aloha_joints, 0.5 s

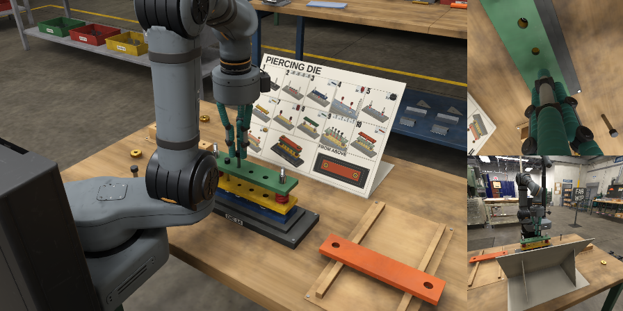R joints 51 -62 -2 121 -20 71 63, 403 -72 167, 1 0 -100, -95 -32 -1, 15. Torso joints 760. Base. Camera -294 -560 686, 69 50 -53, 57 -82 -3
[0.890, -1.088, -0.029, 2.106, -0.342, 1.243, 1.102, 0.11, 0.760, 0.000, 0.000, 0.000]

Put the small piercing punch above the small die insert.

[0.891, -1.091, -0.014, 2.144, -0.323, 1.174, 1.128, 0.06, 0.760, 0.000, 0.000, 0.000]
